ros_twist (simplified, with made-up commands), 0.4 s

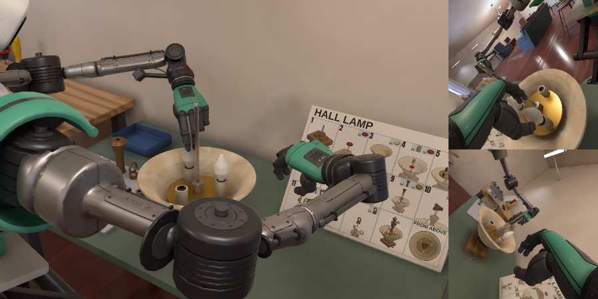R 490 -340 992, 34 47 -81, 0 86 50, 28, tips 15 25 124, 24 68 125, 6 69 125, -10 40 66, -21 39 60. L 515 -14 950, -7 -24 -97, 49 84 -24, 48, tips 17 -14 124, 24 -77 126, 7 -77 126, -9 -40 61, -22 -40 56. Base. Camera -200 -813 1504, 64 61 -47, 69 -72 1

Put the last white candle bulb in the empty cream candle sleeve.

right_twist: {linear: {x: 0.000, y: 0.000, z: 0.000}, angular: {x: 0.00, y: 0.00, z: 0.00}}
right_gripper: {position: 0.028}
right_thumb: {thumb_x: 0.000, thumb_y: 0.000, thumb_z: 0.000}
right_index: {index_x: 0.000, index_y: 0.000, index_z: 0.000}
right_middle: {middle_x: 0.000, middle_y: 0.000, middle_z: 0.000}
right_ring: {ring_x: 0.000, ring_y: 0.000, ring_z: 0.000}
right_little: {little_x: 0.000, little_y: 0.000, little_z: 0.000}
left_twist: {linear: {x: -0.015, y: 0.091, z: 0.057}, angular: {x: 0.09, y: -0.12, z: 0.38}}
left_gripper: {position: 0.051}
left_thumb: {thumb_x: -0.001, thumb_y: -0.003, thumb_z: 0.000}
left_index: {index_x: 0.000, index_y: 0.000, index_z: 0.000}
left_middle: {middle_x: 0.000, middle_y: 0.000, middle_z: 0.000}
left_ring: {ring_x: 0.000, ring_y: -0.001, ring_z: 0.005}
left_little: {little_x: 0.000, little_y: 0.001, little_z: 0.004}
cmd_vel: {linear: {x: 0.000, y: 0.000}, angular: {z: 0.000}}
